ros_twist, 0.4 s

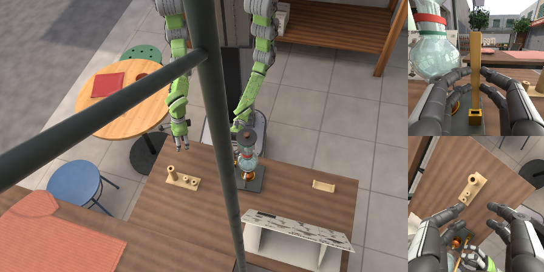R 561 -120 984, 21 -8 -98, -86 -49 -14, 40, tips 18 -28 147, 18 28 147, -18 28 146, -18 -28 146. L 524 105 875, 100 -8 0, -8 -100 -2, 12, tips 19 13 146, 18 -15 146, -18 -14 146, -18 14 146. Base. Camera 1314 304 2273, -52 -21 -83, -18 97 -13

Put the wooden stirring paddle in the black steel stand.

right_twist: {linear: {x: 0.001, y: -0.001, z: -0.002}, angular: {x: 0.00, y: 0.00, z: 0.00}}
right_gripper: {position: 0.040}
right_thumb: {thumb_x: 0.000, thumb_y: 0.000, thumb_z: 0.000}
right_index: {index_x: 0.000, index_y: 0.000, index_z: 0.000}
right_middle: {middle_x: 0.000, middle_y: 0.000, middle_z: 0.000}
right_ring: {ring_x: 0.000, ring_y: 0.000, ring_z: 0.000}
left_twist: {linear: {x: -0.003, y: 0.001, z: -0.007}, angular: {x: 0.02, y: -0.02, z: 0.00}}
left_gripper: {position: 0.000}
left_thumb: {thumb_x: 0.000, thumb_y: 0.000, thumb_z: 0.000}
left_index: {index_x: 0.000, index_y: 0.000, index_z: 0.000}
left_middle: {middle_x: 0.000, middle_y: 0.000, middle_z: 0.000}
left_ring: {ring_x: 0.000, ring_y: 0.000, ring_z: 0.000}
cmd_vel: {linear: {x: 0.000, y: 0.000}, angular: {z: 0.000}}
